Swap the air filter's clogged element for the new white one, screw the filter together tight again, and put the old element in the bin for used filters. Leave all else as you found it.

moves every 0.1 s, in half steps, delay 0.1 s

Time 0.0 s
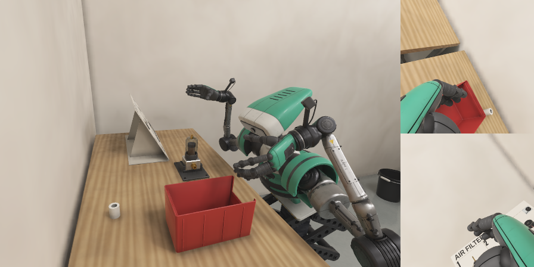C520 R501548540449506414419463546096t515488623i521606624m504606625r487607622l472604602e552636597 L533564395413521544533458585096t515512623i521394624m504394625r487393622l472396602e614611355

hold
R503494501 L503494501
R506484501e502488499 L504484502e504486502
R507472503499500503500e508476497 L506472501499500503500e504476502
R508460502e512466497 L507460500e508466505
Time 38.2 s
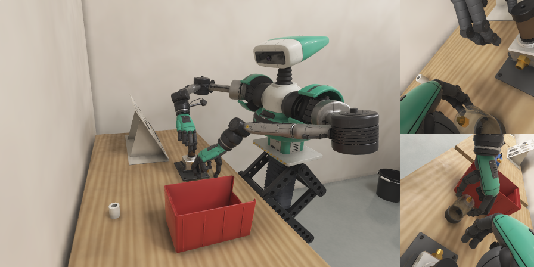C520 R492594474500600500530500405052t510512624i524579626m506579625r490540565l479539559e505544577 L511608440501600500600499493046t516484624i524422625m507423625r490457556l478458551e593541376

R511498491499514498500
R512498493499514498500t510504500l501500500
R514500496500514500500t510501500
R514500496500514500500t510497501 Lt501476495
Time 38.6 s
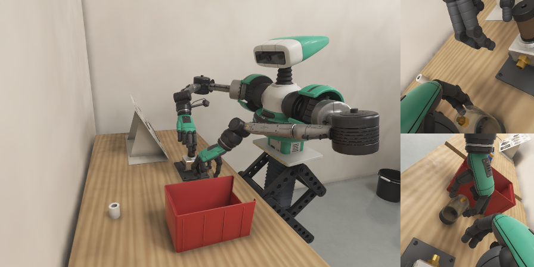C520 R493594471501600500520500402040t512523623i524579626m507578625r490540566l479539559e505543576 L511608439501600501600499493046t516484624i524422625m507423625r490457556l478458551e593541376

R512500500500514500500t509493501
R511500503500514500500t507490501
R509502504498514501500t505487501
R509502506500514500500t502486501
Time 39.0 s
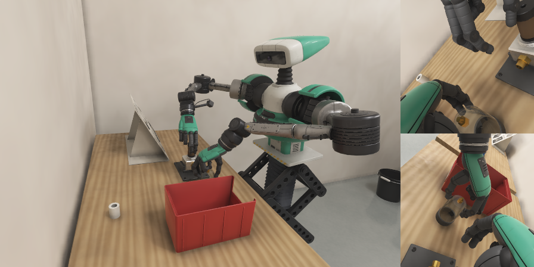C520 R496593470500600500511500401040t520524623i524579626m507578625r490540566l479539559e505542577 L511608439501600501600499493046t515484624i524422625m507423625r490457556l478458551e593541376

R508502509500514500500t500485501 L501498502498500501500
R505502508500512500500t498484501
R502502511500512500500t495485500
R501502513500512500500t494485500e507490515
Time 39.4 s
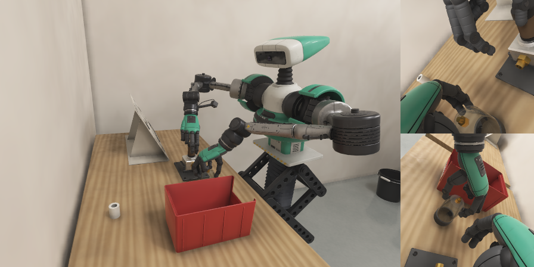C520 R497593471500600500503500400046t523518624i524579626m507578625r490540566l479539559e506541579 L511607439500600500600500493046t515484624i524422625m507423625r490457556l478458551e593541376

R500500514498514501500t492487500
R497500514498512501500t491489500
R497500514500512500500t490493499
R496500512501512502500t489496499 L498500501
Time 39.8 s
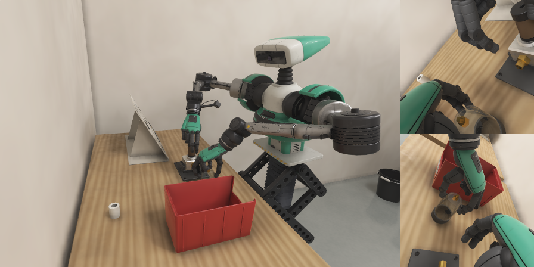C520 R498594473500600499492499400057t521507625i524579626m507578625r490540566l479539559e507539582 L511607439500600500600500493046t515484624i524422625m507423625r490457556l478458551e593541376

R494500513501512502500t490500499
R494498513500512500500t491502499
R491498512500512500500t492504499
R489498512500512500500t493505499
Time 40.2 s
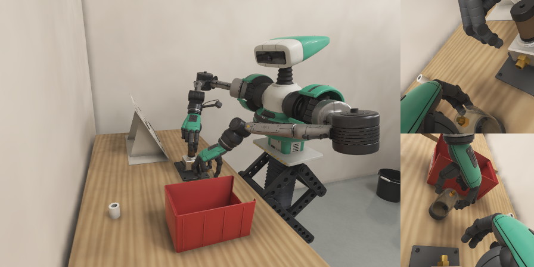C520 R498594476500600500484500401058t515505624i524579626m507578625r490540566l479539559e508539584 L511607439500600500600500493046t515484624i524422625m507423625r490457556l478458551e593541376

R489498512500512500500t494506500
R487498510501512502500t495507500
R486498508501512502500t496508500
R485498507498512501500t497508500
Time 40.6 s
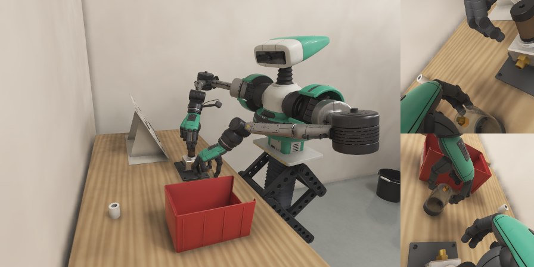C520 R496594478500600500474500403055t513508624i524579626m507578625r490540566l479539559e509539586 L511607440500600500600500493046t515484624i524422625m507423625r490457556l478458551e593541376

R483498506498512501500t497508500
R482498504501512502500t497509500
R483498503501512502500t498509499e501488497
R484498501500512500500t499510499e501492502
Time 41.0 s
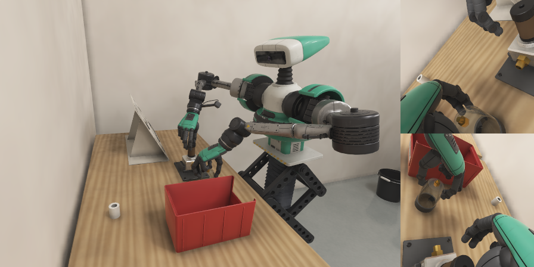C520 R494594480500600500466500406054t512510625i524579626m507578625r490540566l479539559e510539587 L511607440500600500600500493046t515484624i524422625m507423625r490457556l478458551e593541376

R483498499498512501500t500510499e500500500
R482498497498512501500t501510499e499498498
R485498495500512500500t502511499
R487498494500512500500t504510500
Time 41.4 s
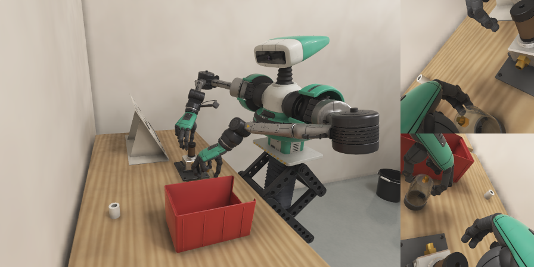C520 R490594481500600500457500410051t510512624i524579626m507578625r490540566l479539559e510537587 L511608440500600500600500493046t515484624i524422625m507423625r490457556l478458551e593541376

R491498494t505510500
Rt506509500
R501498494500502500500t507508500
hold
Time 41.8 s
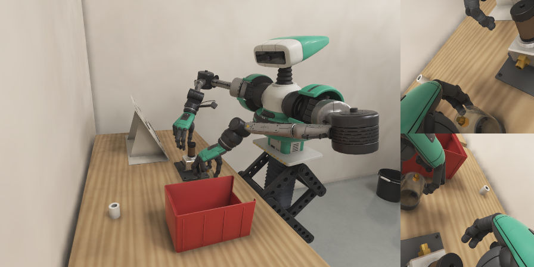C520 R488594480500600500454500411049t510514624i524579626m507578625r490540566l479539559e510537586 L511607440500600500600500493046t515484624i524422625m507423625r490457556l478458551e593541376

Rt508507500
Rt509507500
R500496493498504501500t510507500
R497496492498508501500t510507500
R495498489498510501500t510508500
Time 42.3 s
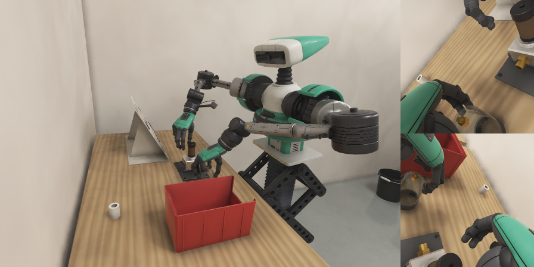C520 R488594480500600500452500412050t512514624i524579626m507578625r490540566l479539559e509537586 L511608440500600500600500493046t515484624i524422625m507423625r490457556l478458551e593541376

R494498487500512500500t510508499
R496498486500512500500t511508499
R497498483498512501500
R499496484498514501500t511506500
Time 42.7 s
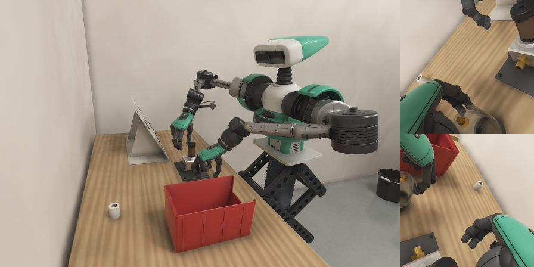C520 R486594480500600500446500416048t513515624i524579626m507578625r490540566l479539559e509537584 L511608440500600500600500493046t515484624i524422625m507423625r490457556l478458551e593541376

R502496485500514500500t512505500
R505498485500514500500
R508498486500514500500t512500500
R510498486500512500500t510495500
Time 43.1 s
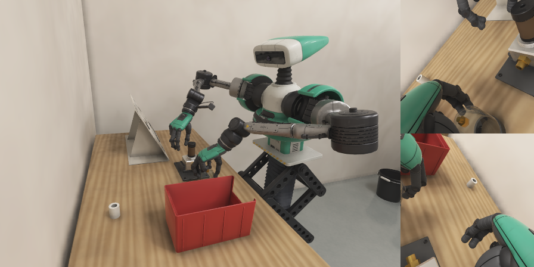C520 R484594477500600500438500422039t516524623i524579626m507578625r490540566l479539559e507536581 L511608439500600500600500493046t515484624i524422625m507423625r490457556l478458551e593541376

R510500489500512500500t508491501
R509500492500514500500t504488501
R510500496500514500500t501486501
R510500496498512501500t499485501
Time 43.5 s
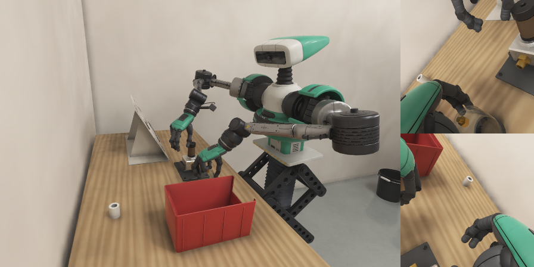C520 R485593475500600500432500427040t523524623i524579626m507578625r490540566l479539559e506536578 L511608439500600500600500493046t515484624i524422625m507423625r490457556l478458551e593541376

R511502498498512501500t497484501
R512502500500512500500t496483501
R512502504500512500500t494484501e499490491
R510502505501512502500t493484500e500488496
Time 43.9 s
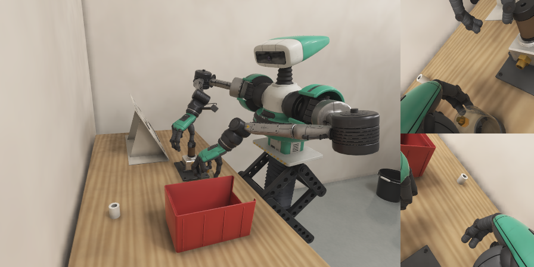C520 R487593473500600499425500434047t524517624i524579626m507578625r490540566l479539559e505535575 L511608439500600500600500493046t515484624i524422625m507423625r490457556l478458551e593541376

R510502508501512502500t491486500e499496498
R511502510500510500500t490488499
R509500511500510500500t489492499
R506498510500512500500t488497499
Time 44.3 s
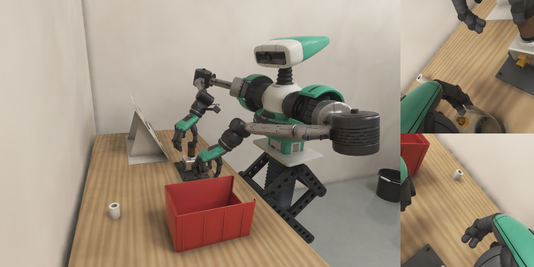C520 R489594474500600500420500440057t521506625i524579626m507578625r490540566l479539559e505534575 L511608439500600500600500493046t515484624i524422625m507423625r490457556l478458551e593541376

R506498510501512502500t488500499
R505498511501512502500t489503499
R503498512500510500500t491506499
R502498515500510500500t493507499
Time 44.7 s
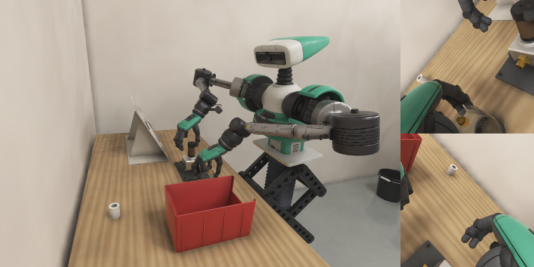C520 R491594476500600500414500448059t514504624i524579626m507578625r490540566l479539559e505534574 L511607439500600500600500493046t515484624i524422625m507423625r490457556l478458551e593541376

R501498516500512500500t494508500
R498496515500512500500t495509500
R498496515500510500500t496509500
R495498515501512502500t496509499
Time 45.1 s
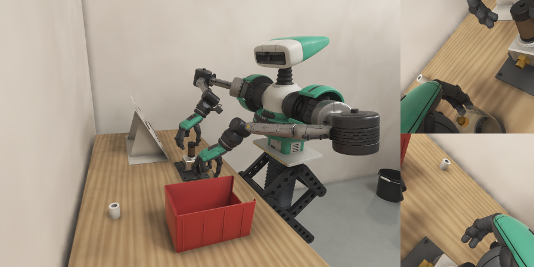C520 R492594478500600500411500455056t512508624i524579626m507578625r490540566l479539559e505534575 L511607439500600500600500493046t515484624i524422625m507423625r490457556l478458551e593541376

R493498516501512502500t497509499
R492498514500512500500t497510499
R490498514500512500500t498510499
R490496514500512500500
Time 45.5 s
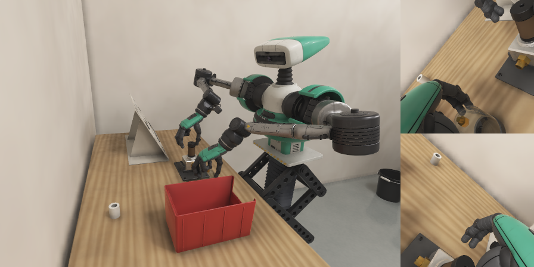C520 R492594481500600500407500463053t512510624i524579626m507578625r490540566l479539559e505534576 L511607439500600500600500493046t515484624i524422625m507423625r490457556l478458551e593541376

R487496513500512500500t500511500
R486498511500512500500
R485498509499512503500t502511500
R485496507499512503500t503511499e501494497
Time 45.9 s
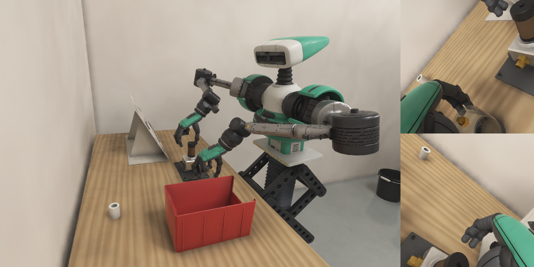C520 R490594485500600500404500472052t510512624i524579626m507578625r490540566l479539559e506534577 L511607440500600500600500493046t515484624i524422625m507423625r490457556l478458551e593541376

R485498507500512500500t505511499e501492497 Lt503476495m499512497
R486498504500512500500t506510499
R485498502500512500500t507509499
R485496498500512500500t508508500
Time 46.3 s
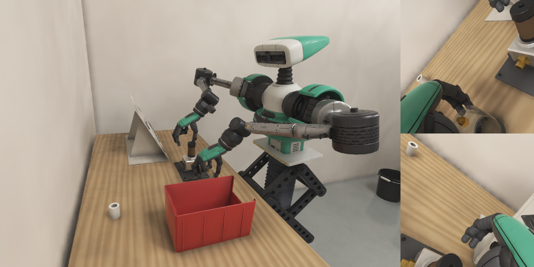C520 R488594486500600500402500479048t510515624i524579626m507578625r490540566l479539559e506533576 L511607440500600500600500493046t516484624i524422625m506423625r490457556l478458551e593541376

R486498497498514501500t508506500
R488498496498514501500t508504500
R489498493500512500500t509502500 Lt500476495m500511497
R490498492500512500500t509500501
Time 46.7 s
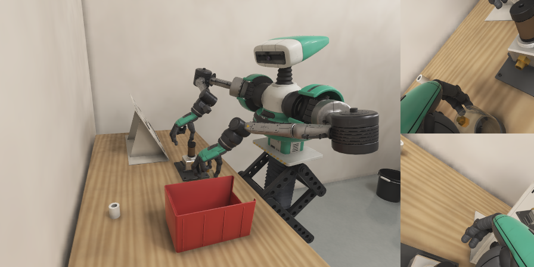C520 R485594487500600500401500488043t512520624i524579626m507578625r490540566l479539559e505534575 L511607440500600500600500493046t516484624i524422625m506423625r490457556l478458551e593541376

R494498490498512501500t509498501
Rt509495501
Rt509493501
R504498495500502500500t509490501
